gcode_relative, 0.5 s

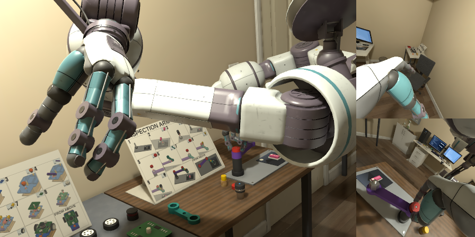R 656 -122 131, 0 -1 -100, -94 -35 1, 16, tips 18 32 153, 25 81 155, 9 55 78. L -48 818 583, -8 71 -70, 99 10 0, 119, tips 21 14 152, 30 -130 154, 6 -130 154. Base. Camera -489 946 720, 79 -55 -27, -59 -80 -10

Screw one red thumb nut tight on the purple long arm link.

T1 G91 G1 X0.0 Y0.0 Z0.0 A0.0 B0.0 C0.0 S27.1
T1 M100 (thumb) -0.6 -14.2 1.1
T1 M100 (index) -1.6 15.2 1.7
T1 M100 (middle) 0.0 -0.5 5.1
